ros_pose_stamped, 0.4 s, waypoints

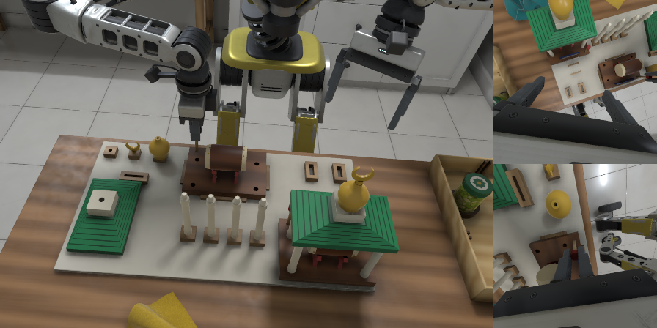R 318 -177 91, 0 0 -100, -100 0 0, 14. L 395 129 257, 30 -17 -94, -50 -87 0, 110. Base. Camera 925 -79 701, -65 2 -76, -4 100 6
right_pose: {position: {x: 0.3182, y: -0.1773, z: 0.0914}, orientation: {x: 0.707, y: -0.707, z: 0.000, w: 0.002}}
right_gripper: {position: 0.0136}
left_pose: {position: {x: 0.3950, y: 0.1290, z: 0.2574}, orientation: {x: 0.951, y: -0.255, z: 0.168, w: 0.047}}
left_gripper: {position: 0.1095}
base: {forward: 0.0000, left: 0.0000, turn_left: 0.000}

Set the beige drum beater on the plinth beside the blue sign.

right_pose: {position: {x: 0.3174, y: -0.1775, z: 0.0908}, orientation: {x: 0.708, y: -0.706, z: 0.000, w: 0.001}}
right_gripper: {position: 0.0286}
left_pose: {position: {x: 0.3941, y: 0.1293, z: 0.2572}, orientation: {x: 0.951, y: -0.255, z: 0.168, w: 0.047}}
base: {forward: -0.0007, left: 0.0000, turn_left: 0.000}
